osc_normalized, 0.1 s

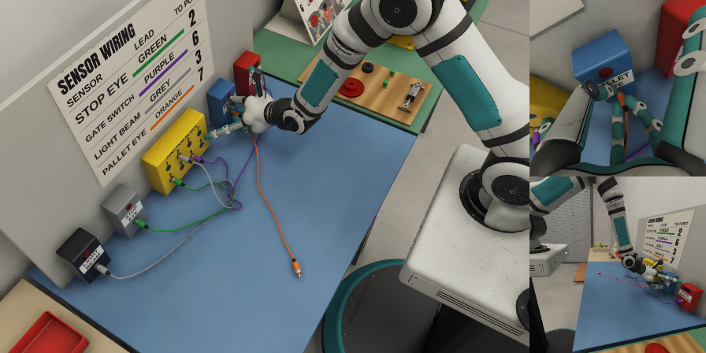R 710 -67 64, 84 -14 -52, -54 -21 -82, 18, tips 0 -15 146, 113 -37 129, 11 14 147, -11 14 147, -113 -37 129. Base. Camera 207 618 958, 30 -49 -82, -86 -51 -1

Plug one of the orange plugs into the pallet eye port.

[-0.004, 0.001, 0.000, 0.000, 0.000, 0.000, 0.65, 0.000, -0.012, 0.002, 0.000, 0.000, 0.000, -0.006, -0.001, -0.010, 0.006, -0.007, -0.010, 0.000, 0.000, 0.000, 0.000, 0.000, 0.000]
